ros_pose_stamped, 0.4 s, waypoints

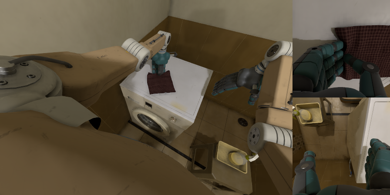R 639 -214 987, 0 0 -100, 1 100 0, 156, tips 0 -96 181, 43 93 184, 14 93 184, -14 93 184, -43 93 184. L 689 286 877, -2 -1 -100, -80 -61 2, 0, tips 0 21 179, 43 -5 183, 14 -5 183, -14 -5 183, -43 -5 183. Camera 82 36 1492, 46 28 -84, 52 -85 0
right_pose: {position: {x: 0.6389, y: -0.2145, z: 0.9875}, orientation: {x: -0.004, y: -1.000, z: 0.001, w: 0.000}}
right_gripper: {position: 0.1564}
right_thumb: {thumb_x: 0.0000, thumb_y: -0.0959, thumb_z: 0.1806}
right_index: {index_x: 0.0427, index_y: 0.0929, index_z: 0.1837}
right_middle: {middle_x: 0.0142, middle_y: 0.0929, middle_z: 0.1837}
right_ring: {ring_x: -0.0142, ring_y: 0.0929, ring_z: 0.1837}
right_little: {little_x: -0.0427, little_y: 0.0929, little_z: 0.1837}
left_pose: {position: {x: 0.6890, y: 0.2864, z: 0.8775}, orientation: {x: 0.896, y: -0.444, z: -0.005, w: 0.007}}
left_gripper: {position: 0.0000}
left_thumb: {thumb_x: 0.0000, thumb_y: 0.0207, thumb_z: 0.1795}
left_index: {index_x: 0.0427, index_y: -0.0050, index_z: 0.1833}
left_middle: {middle_x: 0.0142, middle_y: -0.0051, middle_z: 0.1833}
left_ring: {ring_x: -0.0142, ring_y: -0.0050, ring_z: 0.1833}
left_little: {little_x: -0.0427, little_y: -0.0050, little_z: 0.1833}

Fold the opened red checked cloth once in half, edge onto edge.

right_pose: {position: {x: 0.6387, y: -0.2140, z: 0.9880}, orientation: {x: 0.000, y: -1.000, z: 0.001, w: 0.000}}
right_thumb: {thumb_x: 0.0000, thumb_y: -0.0958, thumb_z: 0.1806}
right_index: {index_x: 0.0427, index_y: 0.0928, index_z: 0.1837}
right_middle: {middle_x: 0.0142, middle_y: 0.0928, middle_z: 0.1837}
right_ring: {ring_x: -0.0142, ring_y: 0.0928, ring_z: 0.1837}
right_little: {little_x: -0.0427, little_y: 0.0928, little_z: 0.1837}
left_pose: {position: {x: 0.6757, y: 0.2801, z: 0.8963}, orientation: {x: 0.897, y: -0.441, z: -0.004, w: 0.003}}
left_thumb: {thumb_x: 0.0000, thumb_y: -0.0066, thumb_z: 0.1674}
left_index: {index_x: 0.0427, index_y: 0.0053, index_z: 0.1782}
left_middle: {middle_x: 0.0142, middle_y: 0.0053, middle_z: 0.1782}
left_ring: {ring_x: -0.0142, ring_y: 0.0053, ring_z: 0.1782}
left_little: {little_x: -0.0427, little_y: 0.0053, little_z: 0.1782}
